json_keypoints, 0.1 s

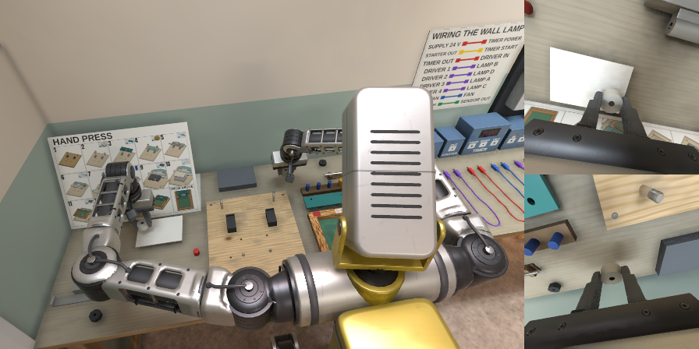R 575 32 71, 41 0 -91, 0 100 0, 33. L 439 513 59, 0 1 -100, 0 100 1, 31. Base. Camera -216 229 814, 72 -10 -68, -17 -99 -3
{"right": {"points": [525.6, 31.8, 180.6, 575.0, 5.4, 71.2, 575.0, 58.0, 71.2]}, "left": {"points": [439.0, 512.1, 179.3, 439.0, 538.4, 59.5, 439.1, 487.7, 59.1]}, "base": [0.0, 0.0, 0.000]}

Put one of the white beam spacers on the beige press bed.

{"right": {"points": [480.5, 62.0, 196.8, 529.3, 40.3, 87.2, 529.3, 83.2, 87.2]}, "left": {"points": [450.2, 460.4, 191.2, 450.0, 481.1, 71.3, 450.0, 440.3, 71.2]}, "base": [0.1, 0.1, 0.000]}
